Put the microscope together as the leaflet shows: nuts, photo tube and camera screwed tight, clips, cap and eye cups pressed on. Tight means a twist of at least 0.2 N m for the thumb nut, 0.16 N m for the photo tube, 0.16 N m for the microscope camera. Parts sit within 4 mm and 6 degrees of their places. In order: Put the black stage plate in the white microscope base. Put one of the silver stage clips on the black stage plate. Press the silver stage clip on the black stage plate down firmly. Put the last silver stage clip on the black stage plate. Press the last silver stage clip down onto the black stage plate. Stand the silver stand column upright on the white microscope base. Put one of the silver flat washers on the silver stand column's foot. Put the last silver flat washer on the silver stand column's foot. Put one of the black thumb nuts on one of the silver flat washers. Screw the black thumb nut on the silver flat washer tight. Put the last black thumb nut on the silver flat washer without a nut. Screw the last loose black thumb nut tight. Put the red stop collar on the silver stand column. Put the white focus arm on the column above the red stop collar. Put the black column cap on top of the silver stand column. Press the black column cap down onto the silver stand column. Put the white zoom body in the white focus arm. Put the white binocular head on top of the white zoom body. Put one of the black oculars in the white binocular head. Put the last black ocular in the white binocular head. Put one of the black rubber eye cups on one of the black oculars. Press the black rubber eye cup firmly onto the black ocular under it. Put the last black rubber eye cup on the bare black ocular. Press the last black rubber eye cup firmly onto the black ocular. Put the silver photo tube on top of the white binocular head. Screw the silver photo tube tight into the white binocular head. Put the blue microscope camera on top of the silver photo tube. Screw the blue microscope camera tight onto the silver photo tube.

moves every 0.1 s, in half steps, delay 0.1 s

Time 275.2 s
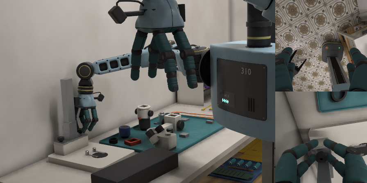C512 R445620664490599492567501425005t518489629i519510629m481518631r481482631e525553661 L509535443500600500454500589112t519566631i519434631m481434631r481566631e578514442

R510498479498612501500t500506497m500479491r500521491
R506496486498582501500t500504498i500494497m500480492r500519492
Rt500503498i500495497m500482492r500518492
Rt500502499i500496498m500483493r500517493
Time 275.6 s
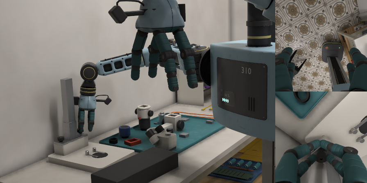C512 R446620661487599498515501401000t518492628i519504626m481518631r481483631e529551662 L510535443500600500454500589112t519566631i519434631m481434631r481566631e578514442

hold
Rt500503499i500495498m500481492r500518492
Rt500504498i500494497r500519492
R502498499500498500500t500502499i500497498m500483493r500517493
R502498499501492502500t500495502i500506502m500492497r500507497
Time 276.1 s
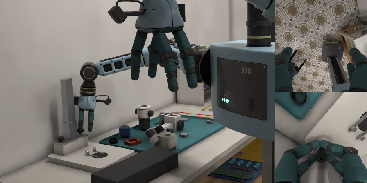C512 R446620661487599498512500401000t518492628i519504626m481518631r481483631e529551662 L509535443500600500454500589112t519566631i519434631m481434631r481566631e578514442

R500498504499468503500t500487503i500516504m500502499r500497499
R498498510499434503500t500485503i500519504m500506500r500493500
R494500514500404500500i500515503m500507500r500493500
R493500517500386500500
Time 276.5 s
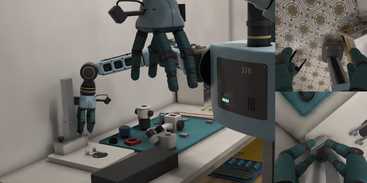C512 R445620662487599495534500406024t518479631i519518630m481521631r481479631e529551662 L509535443500600500454500589112t519566631i519434631m481434631r481566631e578514442

R488500517500378500500m500502500r500498500
R485498514501378502500
R487498509501398502500
R493498504501436502500
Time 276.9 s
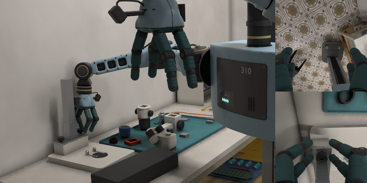C512 R443621665493599488586499449032t518476631i519524631m481525631r481476631e523553660 L509535443500600500454500589112t519566631i519434631m481434631r481566631e578514442

hold
hold
hold
hold
